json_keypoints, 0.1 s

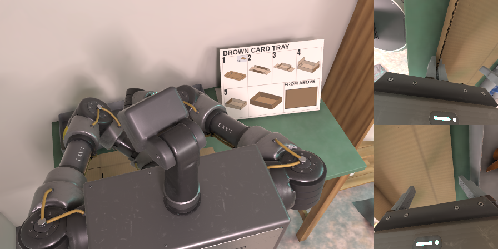R 552 27 36, -14 1 -99, 99 -3 -14, 108. L 333 46 33, 26 -1 -97, 97 -3 26, 2. Base. Camera -244 54 1203, 59 -14 -79, -25 -97 -2
{"right": {"points": [568.6, 25.9, 154.9, 488.5, 28.9, 44.9, 615.4, 24.7, 27.1]}, "left": {"points": [302.2, 46.7, 148.7, 343.7, 45.4, 35.6, 322.5, 46.0, 29.9]}, "base": [0.0, 0.0, 0.000]}

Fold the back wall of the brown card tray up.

{"right": {"points": [568.6, 25.7, 154.9, 488.6, 28.7, 44.9, 615.5, 24.5, 27.2]}, "left": {"points": [302.8, 50.5, 152.5, 343.4, 47.0, 39.2, 324.0, 47.5, 34.0]}}
